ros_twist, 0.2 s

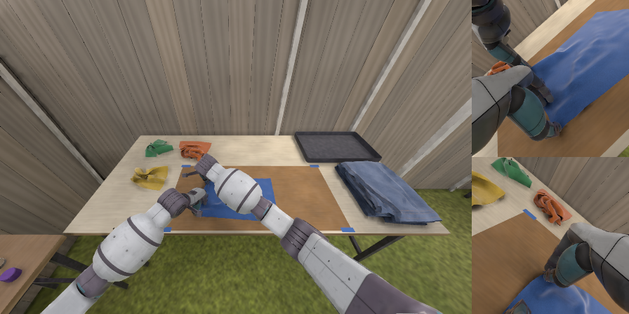R 700 167 856, 1 0 -100, 98 20 1, 0, tips 19 44 154, 26 60 154, 6 61 153. L 544 178 821, 1 0 -100, -97 25 -1, 48, tips 21 -24 153, 30 -92 155, 6 -92 155. Base. Head 0 42. Camera 120 0 1549, 74 0 -67, 0 -100 0

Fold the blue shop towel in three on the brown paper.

right_twist: {linear: {x: -0.013, y: -0.001, z: -0.015}, angular: {x: 0.00, y: 0.00, z: 0.17}}
right_gripper: {position: 0.000}
right_thumb: {thumb_x: 0.000, thumb_y: 0.000, thumb_z: 0.000}
right_index: {index_x: 0.000, index_y: 0.000, index_z: 0.000}
right_middle: {middle_x: 0.000, middle_y: 0.000, middle_z: 0.000}
left_twist: {linear: {x: 0.000, y: 0.000, z: 0.000}, angular: {x: 0.00, y: 0.00, z: 0.00}}
left_gripper: {position: 0.045}
left_thumb: {thumb_x: -0.001, thumb_y: -0.010, thumb_z: 0.000}
left_index: {index_x: 0.000, index_y: 0.016, index_z: 0.000}
left_middle: {middle_x: 0.000, middle_y: 0.011, middle_z: -0.001}
cmd_vel: {linear: {x: 0.000, y: 0.000}, angular: {z: 0.00}}
head: {pan: 0.00, tilt: 0.00}
